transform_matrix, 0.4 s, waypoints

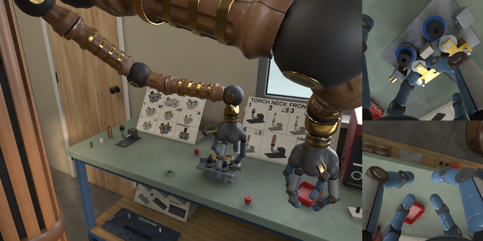R 566 -538 128, 0 0 -100, 15 99 0, 50, tips 0 -35 179, 35 0 179, 0 35 178, -35 0 179. L 617 -189 80, 0 2 -100, -40 92 2, 20, tips 0 20 178, 116 0 177, 1 -20 178, -116 0 177. Base. Camera -91 -793 606, 57 74 -35, 79 -61 -1
right matrix: -0.988 0.154 -0.002 0.566 0.154 0.988 0.002 -0.538 0.003 0.002 -1.000 0.128; gripper: 0.050; thumb: 0.000 -0.035 0.179; index: 0.035 0.000 0.179; middle: 0.000 0.035 0.178; ring: -0.035 0.000 0.179
left matrix: -0.916 -0.401 -0.001 0.617 -0.401 0.916 0.021 -0.189 -0.008 0.019 -1.000 0.080; gripper: 0.020; thumb: 0.000 0.020 0.178; index: 0.116 0.000 0.177; middle: 0.001 -0.020 0.178; ring: -0.116 0.000 0.177
base: 0.000 0.000 0.000

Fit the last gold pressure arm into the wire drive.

right thumb: 0.000 -0.034 0.179; middle: 0.000 0.036 0.179
left matrix: -0.916 -0.402 -0.002 0.616 -0.402 0.915 0.022 -0.189 -0.007 0.021 -1.000 0.080; thumb: 0.000 0.021 0.178; index: 0.116 0.000 0.176; middle: 0.001 -0.021 0.178
